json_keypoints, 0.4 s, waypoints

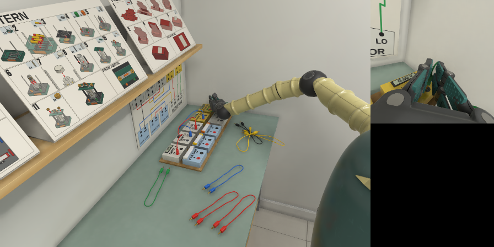R 1116 -450 917, 88 -46 -12, -46 -89 -1, 11. Base. Camera 14 616 1647, 69 -52 -51, -63 -77 -6
{"arm": {"points": [1009.9, -394.7, 931.2, 1122.7, -436.1, 916.8, 1108.3, -463.7, 916.6]}, "base": [0.0, 0.0, 0.000]}

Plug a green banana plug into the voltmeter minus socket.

{"arm": {"points": [1009.3, -397.9, 926.5, 1119.5, -444.3, 911.8, 1110.1, -462.2, 911.7]}}
